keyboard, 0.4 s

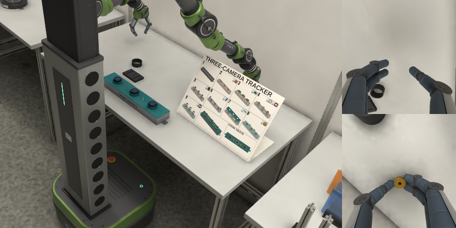R 467 1106 1547, 0 100 0, -97 0 -26, 20, tips 0 -19 146, 12 19 147, -12 17 147. L -94 1020 1958, 0 100 0, 92 0 40, 43, tips 0 31 145, 12 -30 146, -12 -30 147. Base. Camera 1123, 5 63 77, 100 -8 0

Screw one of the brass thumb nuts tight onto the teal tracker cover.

R> x17 thumb 0 10 -4 index 0 -5 -2 middle 0 -6 -2
